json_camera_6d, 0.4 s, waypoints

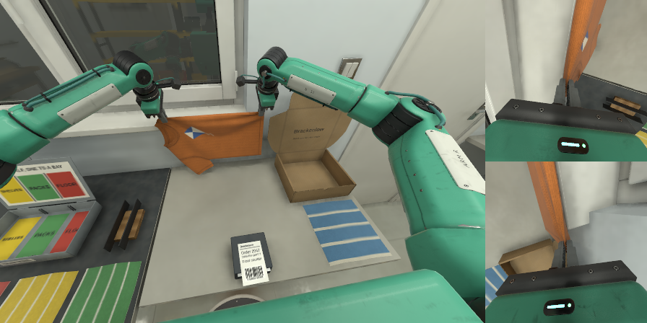R 75 -205 668, -6 39 92, -13 -92 38, 5. L -305 -167 627, -6 38 92, 13 92 -37, 5. Base. Camera 649, 0 -73 -69
{"right": {"position": [0.075, -0.205, 0.668], "rotation": [-0.989, 0.103, -0.104, -0.135, -0.915, 0.380], "gripper": 0.005}, "left": {"position": [-0.305, -0.167, 0.627], "rotation": [0.990, -0.098, 0.104, 0.130, 0.918, -0.373], "gripper": 0.005}, "base": [0.000, 0.000, 0.000]}

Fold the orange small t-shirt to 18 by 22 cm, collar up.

{"right": {"position": [0.078, -0.180, 0.657], "rotation": [-0.989, 0.103, -0.103, -0.135, -0.915, 0.380], "gripper": 0.007}, "left": {"position": [-0.301, -0.143, 0.617], "rotation": [0.990, -0.098, 0.104, 0.130, 0.918, -0.375], "gripper": 0.007}, "base": [0.000, 0.000, 0.000]}
